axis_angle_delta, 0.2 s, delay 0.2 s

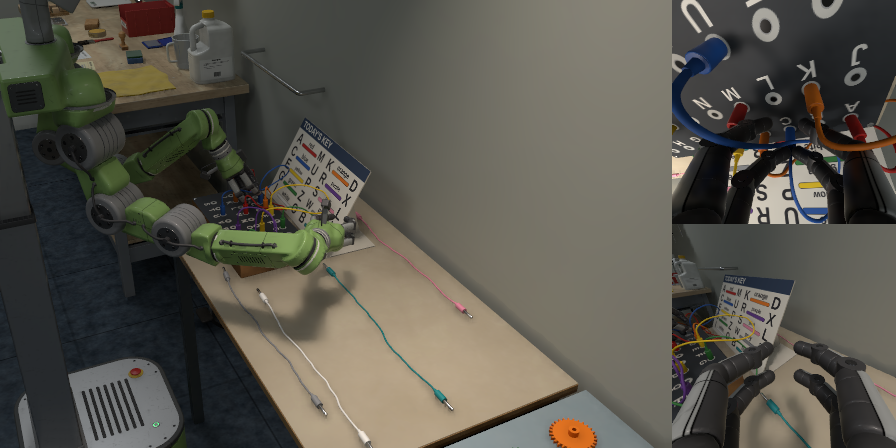R 590 -419 166, 67 69 -26, 72 -70 0, 21, tips 18 -19 146, 18 19 146, -18 19 146, -18 -19 146. L 517 -21 82, 46 -17 -87, 34 94 0, 28, tips 18 23 146, 18 -21 146, -18 1 145, -18 18 147. Base. Camera -118 -1818 1051, 39 78 -49, 90 -44 1

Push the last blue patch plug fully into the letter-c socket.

right position: -0.2 0.7 -0.4; rotation: 0.18 -0.06 -0.98 1.9; gripper: 2.1; thumb: 0.0 0.0 0.0; index: 0.0 0.0 0.0; middle: 0.0 0.0 0.0; ring: 0.0 0.0 0.0
left position: -0.2 -0.1 1.2; rotation: -0.53 -0.52 0.67 0.7; gripper: 2.1; thumb: 0.0 -0.4 0.0; index: 0.0 0.3 0.0; middle: 0.0 -2.2 0.1; ring: 0.0 0.1 0.0
base: 0.0 0.0 0.0
